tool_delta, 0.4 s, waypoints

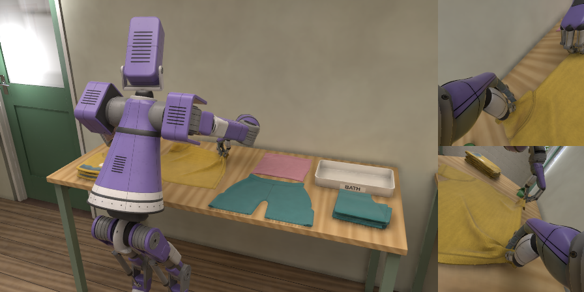R 14 829 1811, -2 100 1, -87 -2 50, 1, tips 16 42 123, 21 58 125, 4 58 125, -12 52 122. L -222 787 1921, 0 100 0, -63 0 -78, 0, tips 16 -46 121, 22 -58 125, 3 -54 124, -12 -51 122. Base. Camera 879, -1 39 92, 100 1 0

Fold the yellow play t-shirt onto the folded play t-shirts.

R512495483502500496499t501515494i499488495m500494497r500501500 L506523489500500482500t504470481i497526487m501510495r500500500
